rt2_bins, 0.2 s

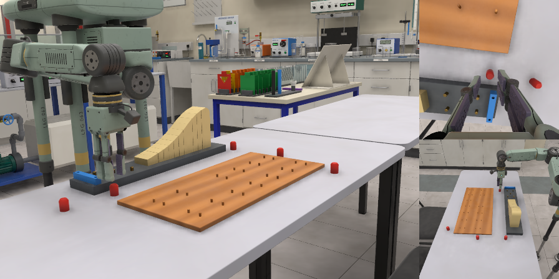R 550 -349 811, -1 0 -100, 10 -99 0, 34. Base. Camera 1323 -924 1081, -63 75 -22, 77 64 -4

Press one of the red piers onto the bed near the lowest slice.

0 128 128 125 129 127 128 182 128 128 128
